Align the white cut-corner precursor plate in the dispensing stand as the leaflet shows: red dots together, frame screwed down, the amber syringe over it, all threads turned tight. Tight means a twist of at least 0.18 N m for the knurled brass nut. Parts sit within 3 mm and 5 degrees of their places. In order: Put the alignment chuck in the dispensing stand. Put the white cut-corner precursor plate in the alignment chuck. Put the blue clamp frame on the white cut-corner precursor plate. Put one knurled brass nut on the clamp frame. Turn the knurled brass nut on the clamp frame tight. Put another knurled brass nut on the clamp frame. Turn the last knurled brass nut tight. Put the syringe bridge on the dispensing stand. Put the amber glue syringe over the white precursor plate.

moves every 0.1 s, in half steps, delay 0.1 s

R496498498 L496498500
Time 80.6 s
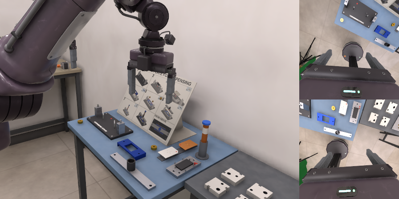C521 R503561407500600500585500448110e488483333 L417559483500600500585500448110e345482455

R496494498 L496494500
R498484500e501484506 L498484498e506486501
R498470500e501468508 L498470498e504472502
R496458498e499458506 L496458498e504462502
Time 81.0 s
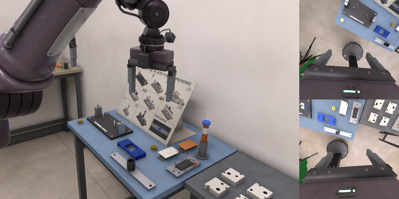C521 R503560407500600500585500448110e487481332 L417557483500600500586500448110e346481455

R496448498e497454506 L496450498e506458499
R496448500e497454508 L496450500e506456499
R498452500e499456508 L496454500e506458499
R498456500e501458508 L498458498e506460501
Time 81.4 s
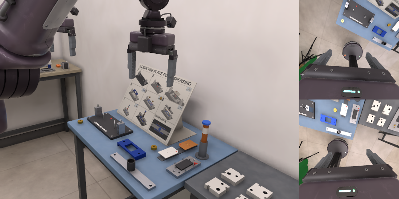C521 R503548407500600500585500448110e487472332 L417546483500600500585500448110e346471454

R496460500e501458506 L498460498e506462503
R496460498e501458506 L496460500e506462503
R496458498e501458506 L496458500e504460500
R496456498e501458506 L496456498e504460500
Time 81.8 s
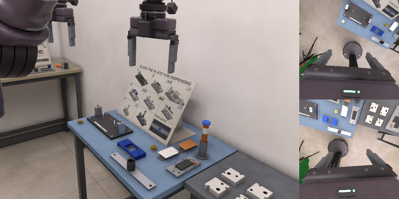C521 R503539407500600500585500448110e487463333 L417537483500600500585500448110e346462454

R496458498e501458506 L496458498e506460501
R498462500e503460508 L496464498e506462503
R498472500e505464509 L496474498e503466506
R496486500 L498488500
